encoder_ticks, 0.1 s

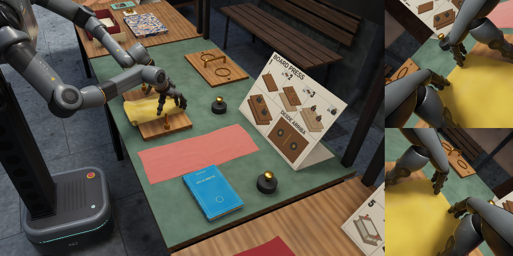R joints 26 37 -42 88 39 -56 12, 598 -174 49, -12 -6 -99, 88 46 -14, 96, tips 17 -13 122, 29 106 123, 6 107 124, -18 107 121. L joints 49 21 -74 77 27 -60 65, 582 -45 48, -13 2 -99, -97 22 13, 96, tips 16 13 122, 29 -104 124, 6 -107 124, -18 -106 121. Torso joints 783. Base. Camera 377 -1291 899, 21 73 -65, 96 -29 -1
2345,2465,1574,3046,2490,1408,2188,96,17,-13,122,29,106,123,6,107,124,-18,107,121,2603,2282,1201,2930,2353,1367,2789,96,16,13,122,29,-104,124,6,-107,124,-18,-106,121,783,0,0,2048

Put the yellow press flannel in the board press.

2344,2465,1573,3044,2491,1406,2188,96,16,-12,122,29,107,124,6,107,125,-18,106,121,2602,2282,1201,2931,2357,1365,2786,96,17,12,122,29,-106,124,6,-106,124,-18,-106,121,782,0,0,2048
